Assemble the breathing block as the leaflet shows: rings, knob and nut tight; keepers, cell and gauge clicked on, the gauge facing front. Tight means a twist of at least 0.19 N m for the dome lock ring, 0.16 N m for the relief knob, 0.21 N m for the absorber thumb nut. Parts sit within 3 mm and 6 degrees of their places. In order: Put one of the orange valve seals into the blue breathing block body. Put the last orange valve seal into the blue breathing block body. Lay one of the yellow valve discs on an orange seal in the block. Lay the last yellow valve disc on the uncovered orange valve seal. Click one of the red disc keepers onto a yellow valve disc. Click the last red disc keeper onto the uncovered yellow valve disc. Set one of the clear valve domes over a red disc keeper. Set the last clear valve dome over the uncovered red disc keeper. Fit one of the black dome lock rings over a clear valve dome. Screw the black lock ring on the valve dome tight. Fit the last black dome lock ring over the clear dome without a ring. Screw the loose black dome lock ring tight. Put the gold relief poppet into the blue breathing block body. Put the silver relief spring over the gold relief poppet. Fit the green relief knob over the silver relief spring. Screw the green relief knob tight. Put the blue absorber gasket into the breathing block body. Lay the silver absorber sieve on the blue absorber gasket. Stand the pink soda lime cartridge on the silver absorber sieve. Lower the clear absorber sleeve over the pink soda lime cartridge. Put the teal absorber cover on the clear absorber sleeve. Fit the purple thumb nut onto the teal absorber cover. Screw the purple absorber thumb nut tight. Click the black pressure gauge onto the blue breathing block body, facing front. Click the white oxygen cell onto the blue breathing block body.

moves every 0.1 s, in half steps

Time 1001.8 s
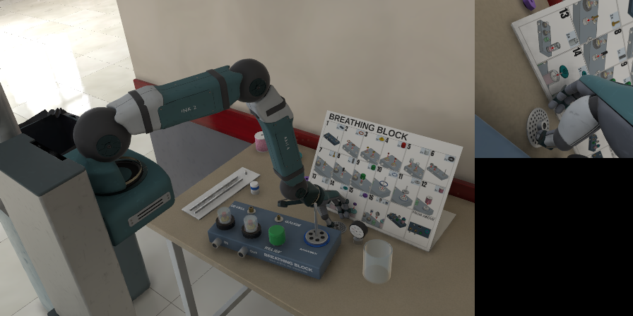C533 R551741526535591480560495580041t516520624i521575625m504578625e497609501

R502502500495498503500t500505500i500496500m500496500
R500500500t500505500m500497500
Rt500504500i500496500m500497500
Rt500504499i500496500m500496500
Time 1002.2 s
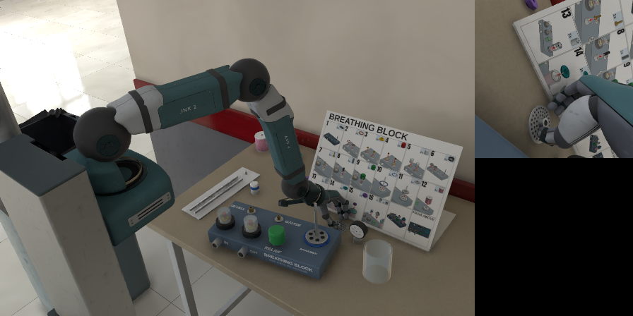C533 R552742526534592479559497580032t516525624i521571625m504574625e497608501

Rt500501501i500498501m500497501
Rt500501501i500497501m500496501
Rt499501501i500497500m500496500
Rt500502500i500496500m500495500
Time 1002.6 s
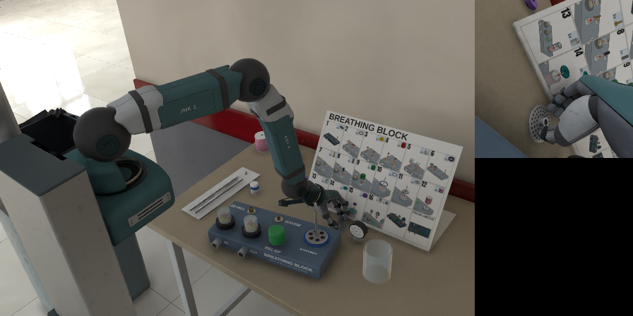C533 R551742526534592479559497580027t515526625i521568625m504569625e497608501

R500500500i500498499m500500499
Rt501506499i500496499m500500499
Rt501507498i500495498m500500499
Rt501508498i500494499m500498500
